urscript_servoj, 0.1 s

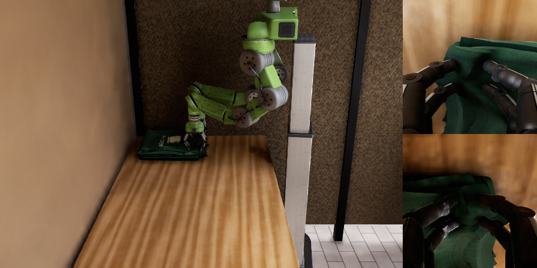R joints -7 -27 59 70 135 126 -47, 432 -154 861, 2 0 -100, -99 -17 -1, 24, tips 18 -23 147, 18 17 146, -18 19 146, -18 -23 147. L joints -27 -29 66 62 43 -123 -101, 401 36 861, 1 0 -100, 99 17 1, 32, tips 18 25 147, 18 -23 146, -18 -23 146, -18 26 147. Torso joints 770. Base. Camera -52 1963 1731, 20 -91 -37, -98 -20 -3
servoj([-0.1263, -0.4745, 1.0356, 1.2223, 2.3553, 2.2061, -0.8216]) # right
rq_move(206) # right
set_thumb([0.018, -0.023, 0.147]) # right
set_index([0.018, 0.017, 0.146]) # right
set_middle([-0.018, 0.019, 0.146]) # right
set_ring([-0.018, -0.023, 0.147]) # right
servoj([-0.4714, -0.5065, 1.1605, 1.0852, 0.7438, -2.1501, -1.7580]) # left
rq_move(190) # left
set_thumb([0.018, 0.025, 0.147]) # left
set_index([0.018, -0.023, 0.146]) # left
set_middle([-0.018, -0.023, 0.146]) # left
set_ring([-0.018, 0.026, 0.147]) # left
set_torso([0.770])
set_base([0.000, 0.000, 0.0000])

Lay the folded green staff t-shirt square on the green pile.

servoj([-0.1263, -0.4786, 1.0416, 1.2154, 2.3463, 2.2216, -0.8309]) # right
rq_move(210) # right
set_thumb([0.018, -0.021, 0.147]) # right
set_middle([-0.018, 0.020, 0.147]) # right
set_ring([-0.018, -0.020, 0.147]) # right
servoj([-0.4722, -0.5088, 1.1687, 1.0779, 0.7552, -2.1647, -1.7490]) # left
rq_move(192) # left
set_thumb([0.018, 0.024, 0.147]) # left
set_middle([-0.018, -0.022, 0.146]) # left
set_ring([-0.018, 0.022, 0.147]) # left
